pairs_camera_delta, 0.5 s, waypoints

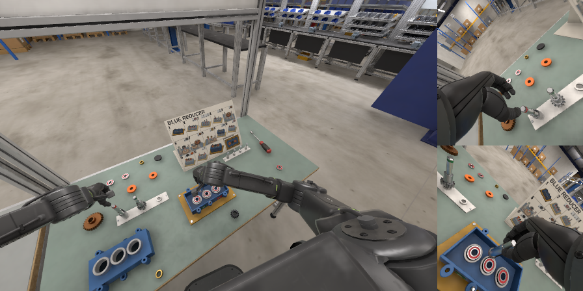R -80 165 640, -1 70 72, -59 -58 56, 7, tips 13 30 104, 20 50 105, 6 50 106, -8 35 48, -18 35 43. L -414 203 545, 0 70 71, 53 60 -60, 27, tips 13 -20 105, 20 -59 105, 5 -59 105, -8 -34 55, -18 -33 50. Base. Head -20 45. Camera 1563, 0 -70 -71

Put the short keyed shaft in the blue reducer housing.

R: position x=+21 y=+10 z=+12 rotation rx=-0.4 ry=+3.1 rz=+2.0 grip=-7 thumb thumb_x=+1 thumb_y=+15 thumb_z=-5 index index_x=-1 index_y=-6 index_z=-2 middle middle_x=-1 middle_y=-10 middle_z=-5 ring ring_x=+0 ring_y=+0 ring_z=+0 little little_x=+0 little_y=-1 little_z=+1 | L: position x=-1 y=+4 z=+4 rotation rx=+0.1 ry=-0.2 rz=+0.1 grip=+1 thumb thumb_x=+0 thumb_y=+0 thumb_z=+0 index index_x=+0 index_y=+0 index_z=+1 middle middle_x=+1 middle_y=+0 middle_z=+0 ring ring_x=+0 ring_y=+0 ring_z=-1 little little_x=+0 little_y=+0 little_z=+0 | base forward=+0 left=+0 turn_left=+0.0
